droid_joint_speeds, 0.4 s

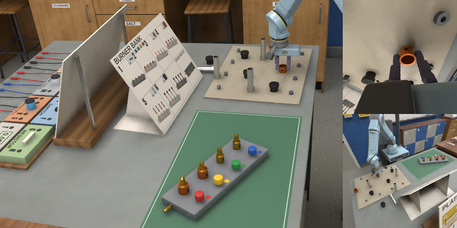R joints 41 41 -1 103 -9 42 37, 440 -348 31, 0 0 -100, -100 4 0, 30. Torso joints 518. Base. Camera 261 1320 860, 31 -80 -52, -95 -30 -11

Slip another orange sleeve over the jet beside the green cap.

[0.00, -0.06, -0.01, -0.01, -0.02, 0.08, -0.02, 0.72, 0.000, 0.000, 0.000, 0.000]
